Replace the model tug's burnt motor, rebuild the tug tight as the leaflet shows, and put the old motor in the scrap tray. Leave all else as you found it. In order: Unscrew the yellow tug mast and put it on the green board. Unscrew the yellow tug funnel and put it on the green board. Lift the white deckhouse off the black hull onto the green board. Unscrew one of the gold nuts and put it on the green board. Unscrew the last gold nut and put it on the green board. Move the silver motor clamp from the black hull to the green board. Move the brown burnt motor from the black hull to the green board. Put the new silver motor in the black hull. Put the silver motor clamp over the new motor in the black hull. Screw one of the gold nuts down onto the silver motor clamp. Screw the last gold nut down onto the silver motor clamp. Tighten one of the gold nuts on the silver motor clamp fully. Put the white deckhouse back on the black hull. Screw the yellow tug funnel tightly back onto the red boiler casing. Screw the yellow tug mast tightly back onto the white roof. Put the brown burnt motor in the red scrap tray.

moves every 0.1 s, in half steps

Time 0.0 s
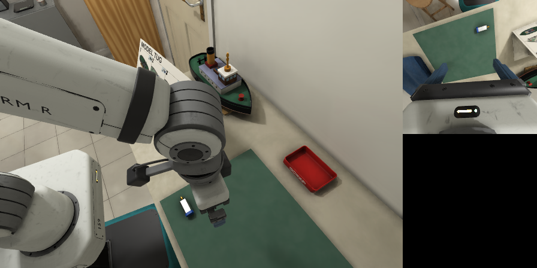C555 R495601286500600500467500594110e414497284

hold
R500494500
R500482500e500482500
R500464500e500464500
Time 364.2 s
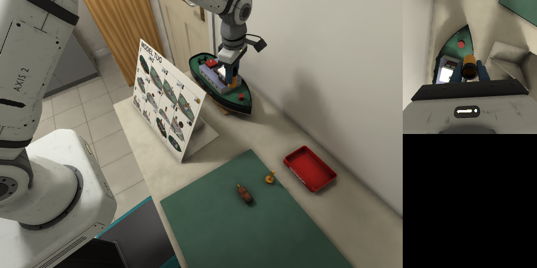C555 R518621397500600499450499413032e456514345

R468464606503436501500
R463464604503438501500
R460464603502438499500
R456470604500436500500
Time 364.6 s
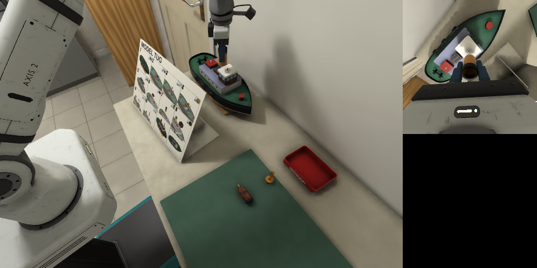C555 R511614419500600500494500400032e452519355

R454476603500436500500
R457494600503438501500
R460514592503444501500
R471544569502458499500
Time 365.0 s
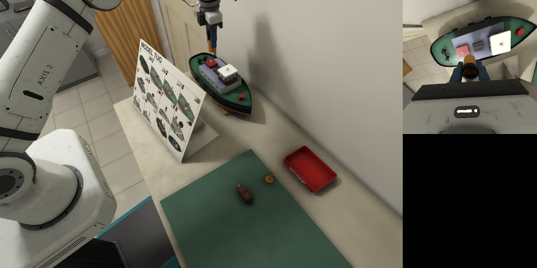C555 R503613437499600500531500405032e448529366

R483562545500474500500
R493560520500488500500
R498546505
R497524499
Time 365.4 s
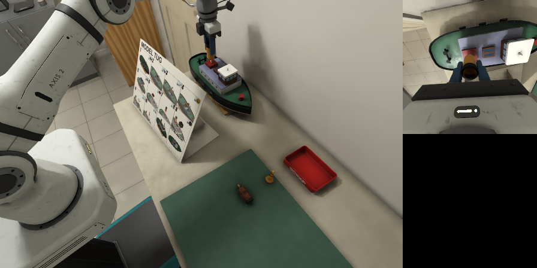C555 R501625443500600500543500410032e448538371

hold
R500498500
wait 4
R502500499
R502504499
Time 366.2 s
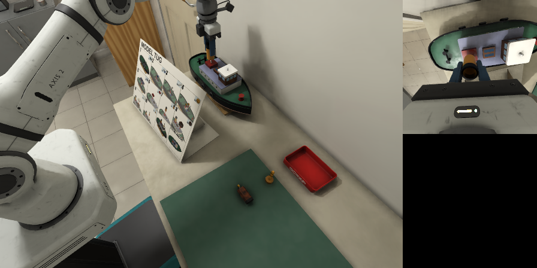C555 R501626443500600500543500410032e449539371

R502508499
R502510499
R500510500
R500510500
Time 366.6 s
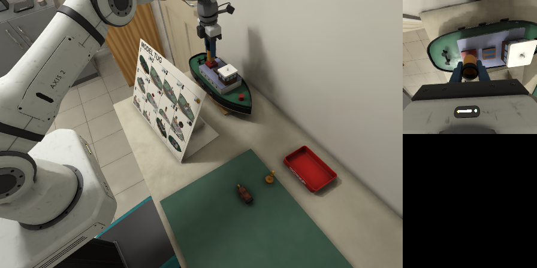C555 R501627443500600500543500410032e449540371

R500510500
R500510500
R500510500
R500510500
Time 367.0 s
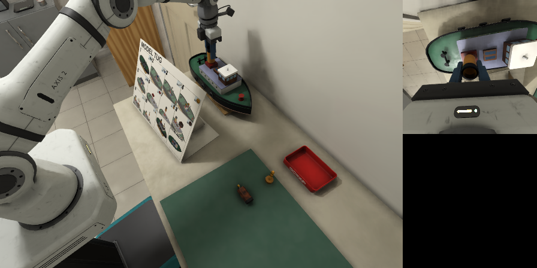C555 R501630443500600500543500410032e449541372

R500506500
hold
hold
R502498499
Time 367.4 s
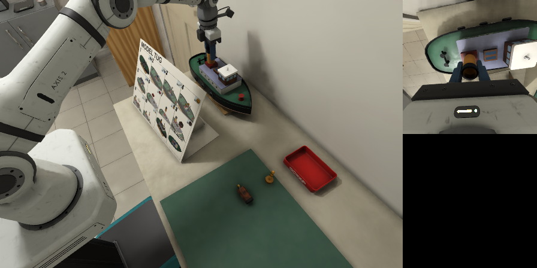C555 R501631443500600500543500410032e449541372

hold
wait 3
R502500499500526500500
R500500500500556500500
R500500500500584500500
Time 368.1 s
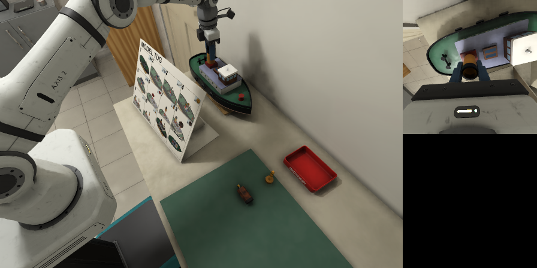C555 R501631443500600500526500403032e449541372

R500500500500602500500
R500500500500610500500
R502500499500612500500
R502500499500612500500
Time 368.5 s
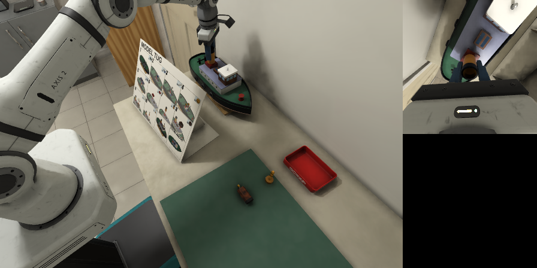C555 R501631443500600500453500412032e449541372

R502500499500612500500
R502500499498612501500
R502500499498612501500
R502500499500612500500
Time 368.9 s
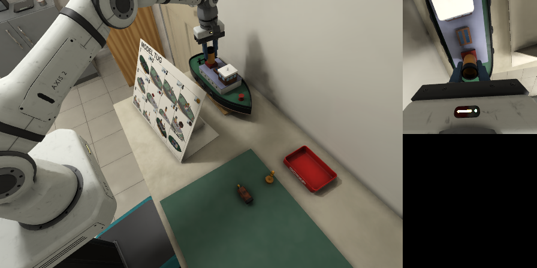C555 R501631443500600500407500463032e449541372

R501500497500612500500
R501500497498612501500
R501500497499612503500
R501500497501612502500
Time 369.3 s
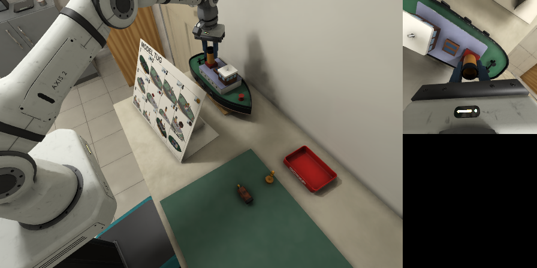C555 R501631443500600500413500549032e449541372

R499500498499612503500
R499500498499612503500
R499500498501612502500
R499500498501612502500
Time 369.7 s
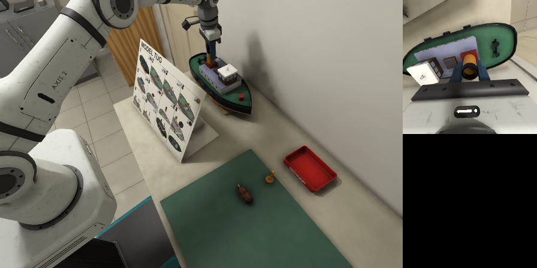C555 R501631443501600500475500597032e449541372

R499500498501612502500
R499500498501612502500
R499500498501612502500
R499500498501612502500
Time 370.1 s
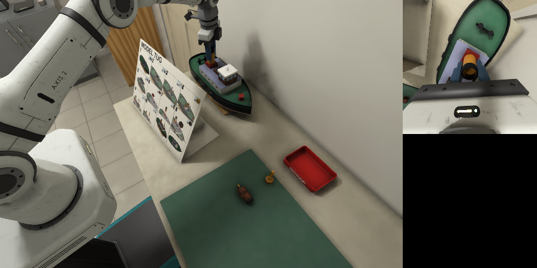C555 R501631443501600500552500586032e449541372

R499500498501612502500
R498500501501612502500
R498500501501608502500
R500500500501594502500
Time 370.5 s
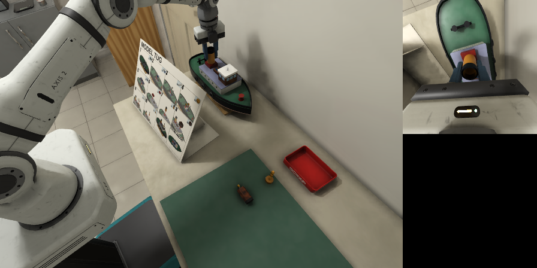C555 R501631443500600500597500524032e449541372

R500500500501574502515
R500500500501544502508
hold
hold
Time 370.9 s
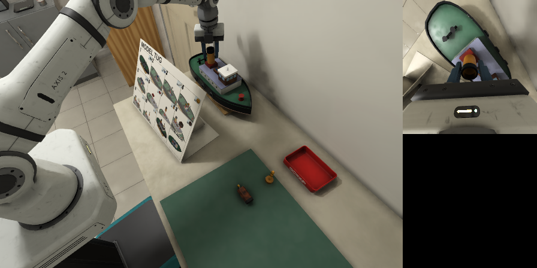C555 R501631443500600500599500489039e449541372

hold
hold
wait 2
R500500500500474500500
R500500500500444500500
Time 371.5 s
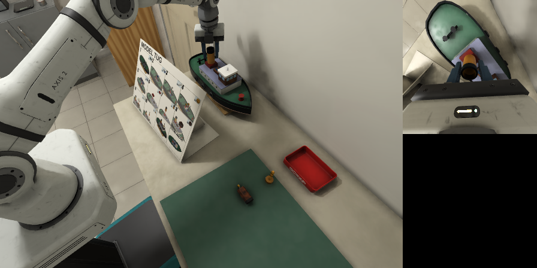C555 R501631443499600500600501495040e449541372

R498500501500416500500
R498498501502398499500
R500498500502390499500
R500498500502388499500
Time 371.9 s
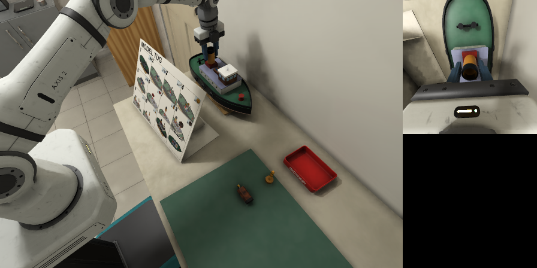C555 R501631443500600500581500559040e449541372

R500500500500388500500
R500500500500388500500
R500500500500388500500
R500498500502388499500
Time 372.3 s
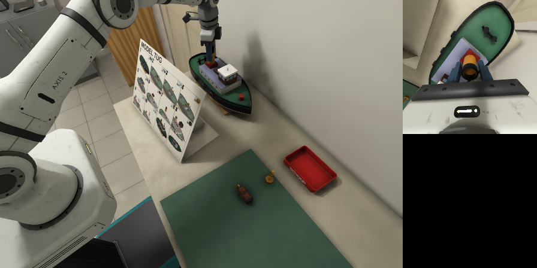C555 R501631443500600500515500599040e449541372

R500498500502388499500
R500498500500388500500
R499500498500388500500
R500502500500388500500
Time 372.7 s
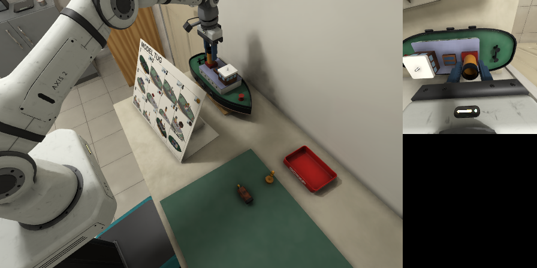C555 R501631443500600500439500579040e449541372

R500500500500388500500
R500500500500388500500
R498498501502388499500
R499498498502388499500
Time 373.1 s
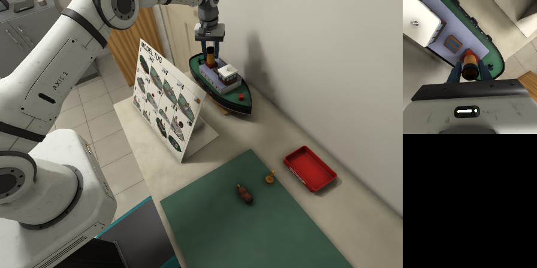C555 R501631443500600500401500512040e449541372

R499498498502388499500
R500500500500390500500
R500500500500390500500
R500500500500388500500
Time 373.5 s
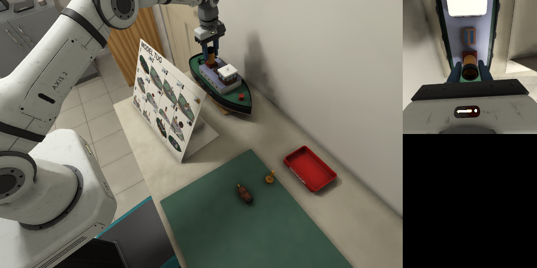C555 R501631443499600500422500438040e449541372

R500498500502388499500
R500500500502388499500
R500500500502388499500
R500500500500390500500
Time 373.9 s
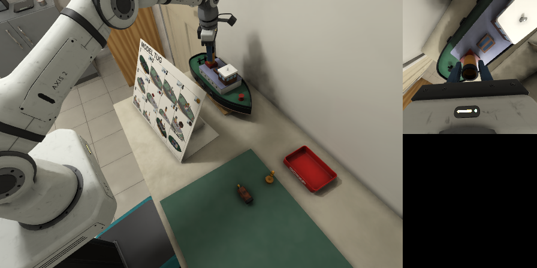C555 R501631443500600500490500400040e449541372

R500498500500406500500
R498498501502426499500
R499498498502458499500
hold
